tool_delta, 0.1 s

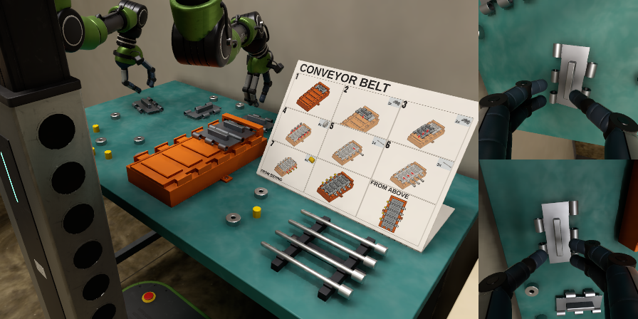R 58 455 1171, -3 100 -4, -62 -6 -78, 28, tips 0 -23 145, 12 22 147, -12 22 147. L -327 456 1304, 28 94 18, -79 33 -52, 27, tips 0 23 145, 12 -22 147, -12 -22 147. Base. Camera 1379, 0 50 87, 100 0 0

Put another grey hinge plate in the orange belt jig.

R500500504t500500500i500500500m500500500 L500501502499500500501t500500500i500500500m500500500 B500500500
